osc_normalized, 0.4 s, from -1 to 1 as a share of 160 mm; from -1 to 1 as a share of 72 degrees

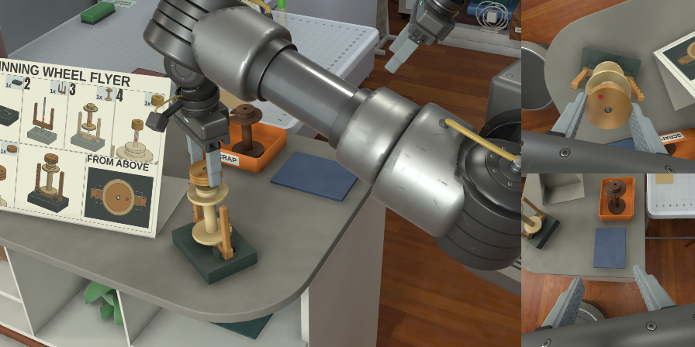R 507 -207 289, 47 28 -84, 50 -86 0, 66. L 616 171 189, 0 0 -100, 97 -26 0, 54. Camera -179 813 898, 59 -57 -58, -72 -70 -4

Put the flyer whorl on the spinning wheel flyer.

[0.000, 0.000, 0.000, 0.000, 0.000, 0.000, -0.19, 0.000, 0.005, 0.002, 0.000, -0.001, -0.352, 0.20]
